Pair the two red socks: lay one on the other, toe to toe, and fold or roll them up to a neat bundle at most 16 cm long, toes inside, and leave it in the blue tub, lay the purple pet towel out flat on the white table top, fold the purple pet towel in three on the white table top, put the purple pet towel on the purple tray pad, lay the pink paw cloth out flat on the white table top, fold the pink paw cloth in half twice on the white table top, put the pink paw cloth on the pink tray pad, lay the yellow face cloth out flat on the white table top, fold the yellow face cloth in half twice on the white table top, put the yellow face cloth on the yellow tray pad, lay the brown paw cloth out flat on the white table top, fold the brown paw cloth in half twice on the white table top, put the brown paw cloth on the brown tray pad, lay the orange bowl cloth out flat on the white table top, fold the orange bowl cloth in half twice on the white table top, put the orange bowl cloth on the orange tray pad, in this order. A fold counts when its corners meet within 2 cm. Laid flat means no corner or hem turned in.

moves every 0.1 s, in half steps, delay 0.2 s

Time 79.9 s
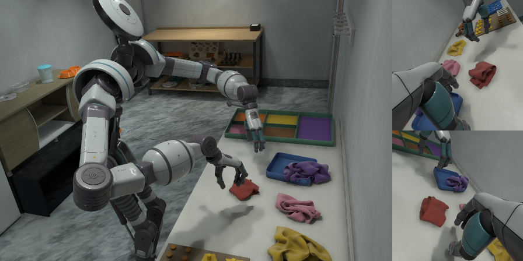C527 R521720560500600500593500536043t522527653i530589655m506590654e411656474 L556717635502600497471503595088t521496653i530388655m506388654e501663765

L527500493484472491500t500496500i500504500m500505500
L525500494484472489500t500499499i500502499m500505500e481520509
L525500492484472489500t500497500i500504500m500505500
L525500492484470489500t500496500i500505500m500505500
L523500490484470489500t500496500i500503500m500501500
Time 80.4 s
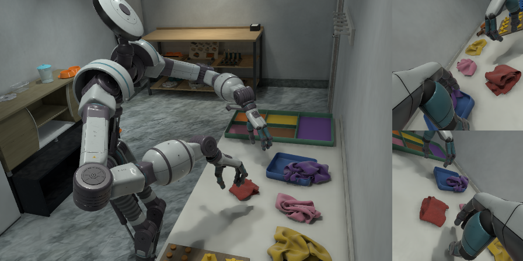C527 R521720560500600500593500536043t522527653i530589655m506590654e411656474 L564717633512598486449519584075t521489653i530394655m506394654e496668767

L523502490484470489500t501486499i500509499m500504499
L523502490484470489500t500499500i500502500m500503500
L521502490484470489500t500499500i500504500m500505500
L519504491484470489500t500499500i500502500m500501500
L521506490484470489500t501486498i500510499m500503499
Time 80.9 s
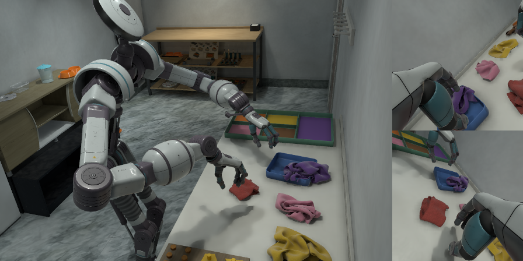C527 R521720560500600500593500536043t522527653i530589655m506590654e411656473 L570716630525594476432535564061t522481653i530401654m506400654e489682764

L521508490486470488500t500499500i500502500m500502500
L521510490486470488500t499499500i500502500m500504500
L518512489486470488500t499502501i500501501m500504501
L518516489484468489500m500504500e453576441
L518518489484468489500t500496500i500503500m500501500
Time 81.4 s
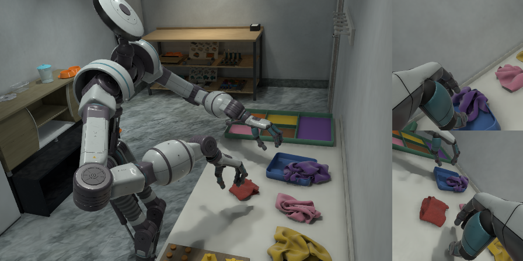C527 R521720560500600500593500536043t522527653i530589655m506590654e411656473 L576718628540587472422549538053t521478653i530406654m506404654e479701753

L518518489486468488500t501485498i500509498m500504499
L516524489486468488500t500498500i500503500m500503500
L516522487486468488500t500500501m500504500
L514522489486470490500t500501500i500500501m500500501
L514522489486472490500t501488498i500508499m500503500e456552420
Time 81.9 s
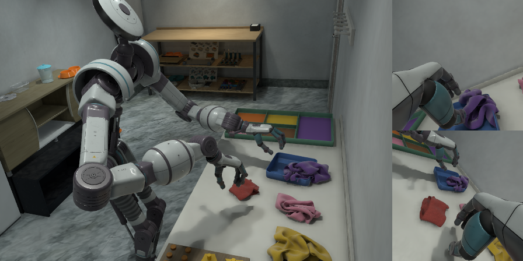C527 R521720560500600500593500536043t522527653i530589655m506590654e411655474 L582722625555579473420559508038t522469653i530413654m506409654e467719735

L514522489488472490500t500498500i500502500m500502500
L510518490490476492500i500501500m500501500
L507514493493484493500t499506501i500497500m500502500
L504508497495490497500i500499500m500502500
hold
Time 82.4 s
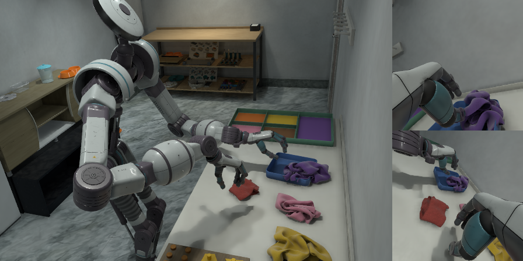C527 R521720560500600500593500536043t522527653i530589655m506590654e411655474 L586726623566572478425564484035t521468653i530415654m506411654e458729718

hold
hold
L506506497
L511512496
L517518495e511498496
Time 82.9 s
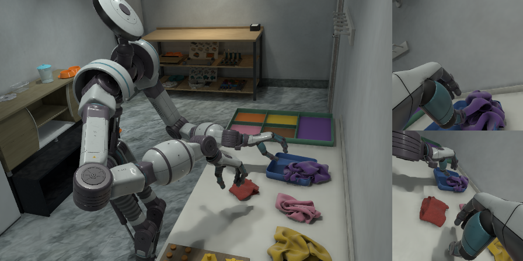C527 R521720560500600500593500536043t522527653i530589655m506590654e411655474 L586727623567571479426564481036t521470653i530414654m506413654e457730716

L521522492m500501500
L527526493
L529528493
L529530493
L527530491t500499500i500501500
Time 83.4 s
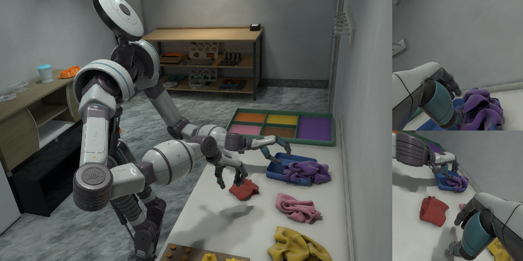C527 R521720560500600500593500536043t522527653i530589655m506590654e411656474 L592732621567571479426564481036t521470653i530414654m506414654e460729713

L527526491t500497500i500502500
L525524494t500499500i500501500
L519518495e513494494
L513514496i500499500
hold
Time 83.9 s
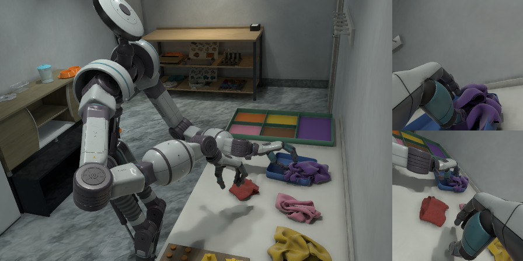C527 R521720560500600500593500536043t522527653i530589655m506590654e411656474 L599740619567571479426564481033t521468653i530415654m506414654e463729709

L502504500
L500500500
hold
Lt500499500i500501500m500501500
Lt500501500
Lt501489498i500507499m500503499
Lt502477494i499514496m500507498
Lt503469490i499519494m500510497
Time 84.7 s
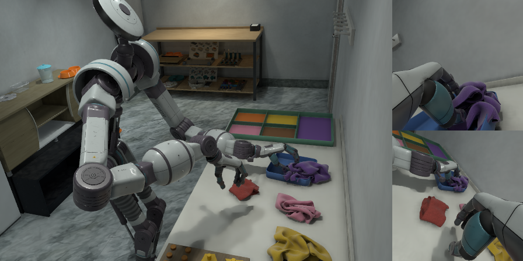C527 R521720560500600500593500536043t522527653i530589655m506590654e411655474 L600741618567571479426564481033t521469653i530415654m506415654e464728708

Lt502476492i500515495m500509498
Li500512496m500507498
Lt502484494i500513496m500506498
Lt501483493i499515495m500507498
Li500516495
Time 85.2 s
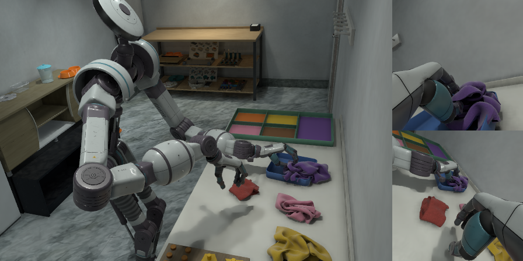C527 R521720560500600500593500536043t522527653i530589655m506590654e411655474 L600741618567571479426564481006t523450649i530425652m506423652e464728708

Lt501482493m501507498
Lt502481493i500517495m501507498
Lm501507498
Lt501480492i499517494m500508497
Lt501479491i499518493m500508497
Lm500508497
Lt502478491
hold
Li500519493m501508497
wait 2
L500490500t502477491
L498480500
L498468498i500519493
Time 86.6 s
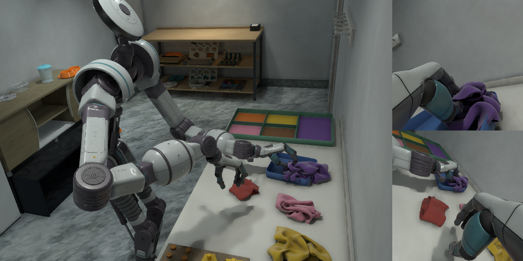C527 R521720560500600500593500536043t522527653i530589655m506590654e411655474 L600741618567571479426564481004t523451651i529426654m506427653e464728709

L497462496i500520493m500509496
L497454496t502477490
L497452496t502476490e516492507
L497450496i500520492
L499450496
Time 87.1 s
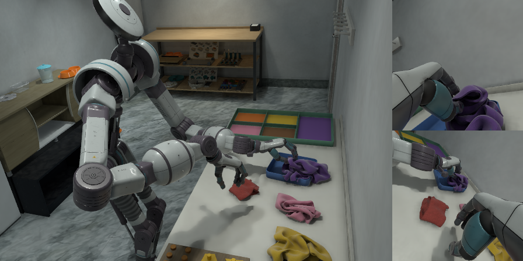C527 R521720560500600500593500536043t522527653i530589655m506590654e411656474 L599731618567571479426564481004t523451651i529426654m506427653e466727709

L499450496m501509496
L499448494
L499448494e520490501
L501448494
L501450496
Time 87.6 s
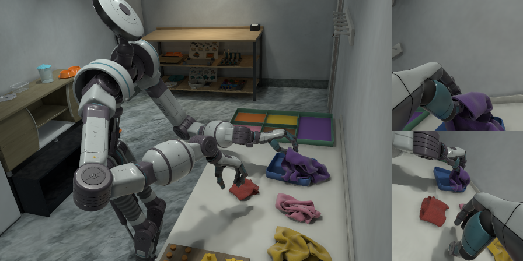C527 R521720560500600500593500536043t522527653i530589655m506590654e411656474 L599718617567571479426564481004t524451651i530426654m506428653e470725709

L501450496
L499454496
L499458494e520488499
L499466496
L502474498
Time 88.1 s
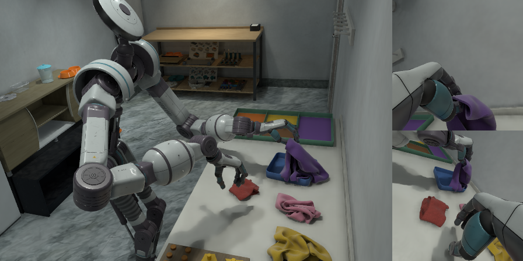C527 R521720560500600500593500536043t522527653i530589655m506590654e411656474 L599706616567571479426564481004t524451651i530426654m506428653e475723708

L500490500
L500494500
hold
hold
hold
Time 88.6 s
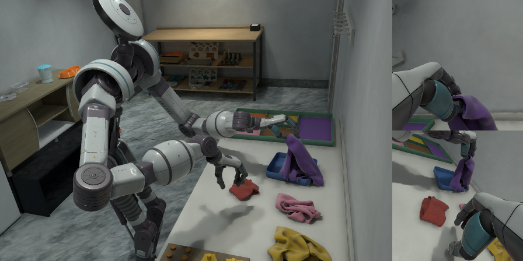C527 R521720560500600500593500536043t522527653i530589655m506590654e411655474 L599701615567571479426564481004t524451651i530426654m506428653e477722707

hold
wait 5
L500496498
L500490498
L499482496
L497478494
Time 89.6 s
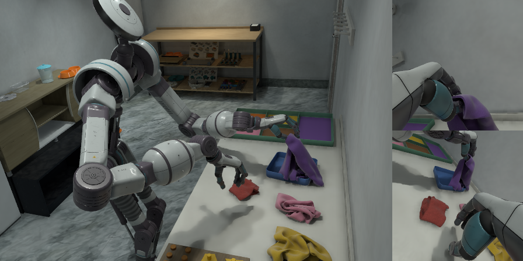C527 R521720560500600500593500536043t522527653i530589655m506590654e411655474 L599700615567571479426564481004t524451651i530426654m506428653e477722707

L497476492
L497474492
L497472492
L497474492
L499476492e515492495
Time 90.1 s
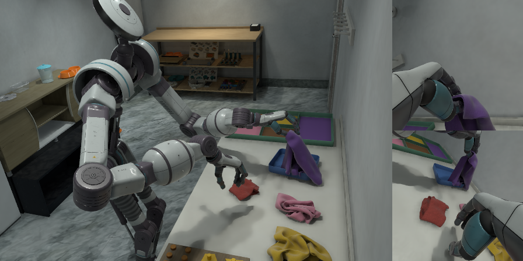C527 R521720560500600500593500536043t522527653i530589655m506590654e411655474 L598694613567571479426564481004t524451651i530426654m506428653e479721705

L499478492
L499480494
L497486496
L498492498
hold
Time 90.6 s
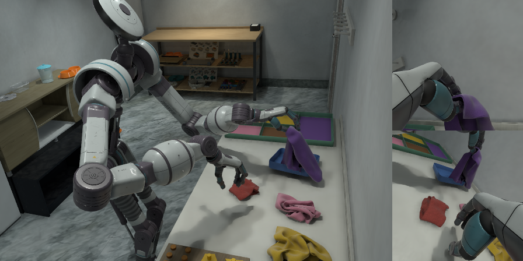C527 R521720560500600500593500536043t522527653i530589655m506590654e411656474 L598689611567571479426564481004t524451651i530426654m506428653e482719703

hold
hold
hold
L500502502
L501508504
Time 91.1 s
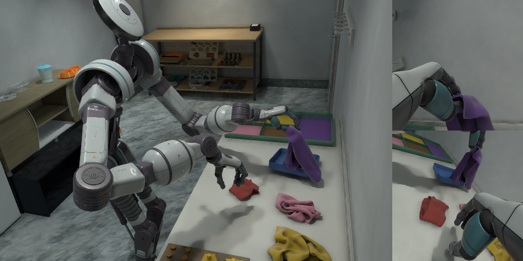C527 R521720560500600500593500536043t522527653i530589655m506590654e411656474 L598688611567571479426564481004t524451651i530426654m506428653e482719703

L501514506
L501516508
L501516508
L503518508
L503520508
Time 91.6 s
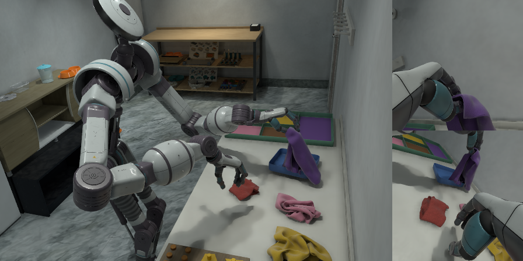C527 R521720560500600500593500536043t522527653i530589655m506590654e411656474 L598692613567571479426564481004t524451651i530426654m506428653e480720705

L503522508
L501522506
L501520504e494502511
L501520504
L503520504
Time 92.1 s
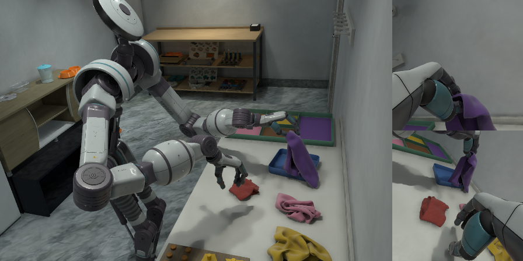C527 R521720560500600500593500536043t522527653i530589655m506590654e411656474 L599697614567571479426564481004t524451651i530426654m506428653e478722706

L500522500
L500522500
L500522500
L500520500
L500514498
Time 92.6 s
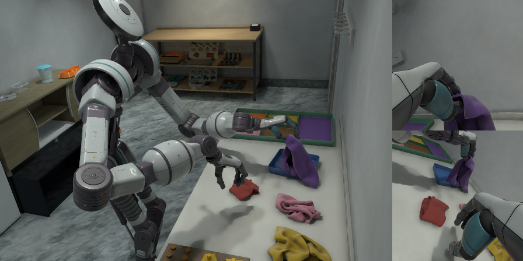C527 R521720560500600500593500536043t522527653i530589655m506590654e411656474 L599703615567571479426564481004t524451651i530426654m506428653e476723707

L500512498
hold
hold
hold
hold
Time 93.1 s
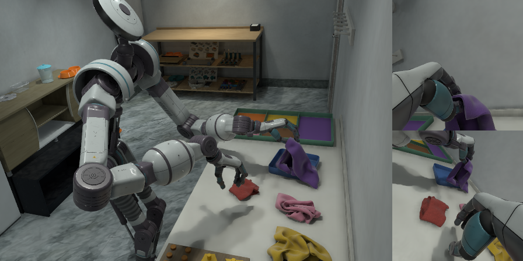C527 R521720560500600500593500536043t522527653i530589655m506590654e411656474 L599706614567571479426564481004t524451651i530426654m506428653e475723707

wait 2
R500500500502500500500 L500500502502506498500
R500500500502500498500t500504500i500497500m500499500 L500500502503514495500
R502500500501498496500t500501500i500498500 L501500504505520493500e511484553
R505500503501498496500t500503500i500497500 L501498504505524493500
R507500503503498495500t501511498i500492498m500495499 L503498504507528493500
R507500505503498495500t500502500i500498500m500497500 L502498502507532491500
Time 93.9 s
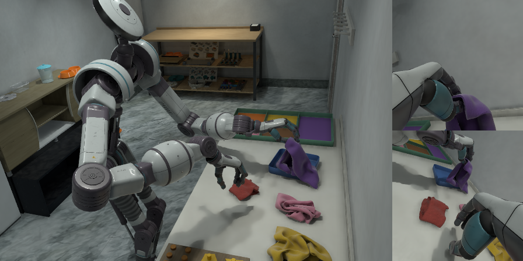C527 R521720560502600501593498537039t522529653i530587655m506589654e410655473 L599706615567569474427568490004t524451651i530426654m506428653e476721716

R509502507503498493500t500501500i500499500m500499500 L502500502507534491500
R512502508501498494500t500505499i500496500m500498500 L503500504507534491500i499521492
R516502509501498494500t499500500i500499500m500498500 L503498504507534491500
R518502509503498493500t500503500i500498500 L503500504507534493500
R518504511503496495500t500510498i500493498m500496499 L505500503507534493500
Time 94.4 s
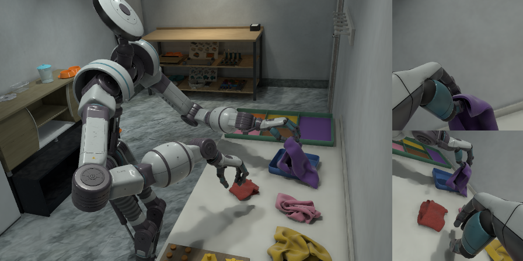C527 R524720561507600503592493538028t522535652i530581654m506585654e411657474 L600705614564566460433573515003t525451651i530426654m506428653e482711733

R520502513503496493500t500500501i500499501m500498501 L505500503505534491500t500475489m500508497
R521502515503498493500t500499500i500501500m500500501 L504500501505534491500
R521502515503498493500t500502500i500499500m500498500 L506500501507534493500
R523502516503498493500t500498501i500500501m500498500 L507498503507534493500t499474489
R525502516503498493500t500501501i500498501m500495500 L507498503507534493500m500508497
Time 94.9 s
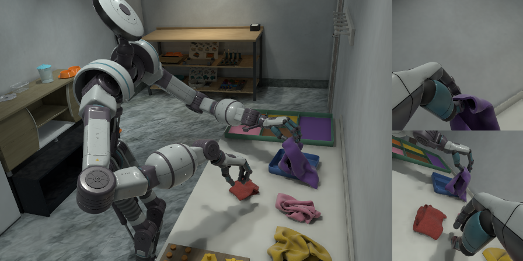C527 R529721565512599506591487540024t522537653i530579654m506582655e414661476 L600705614555564447447576537003t526451652i530427655m506430653e491696746

R525504518503498493500t500504499i500498499m500497499 L507500503503534493500
R528504523503496493500t499500500i500498500m500499500 L509498503501532494500i499521492
R532508531503494493500t500499500 L509502503498532498500
R539508540503494493500t500504500i500497500m500498500 L511500502496530499500i500522492
R545512549505494493500t500499500i500499500m500499500 L510500500494530499500i500522491
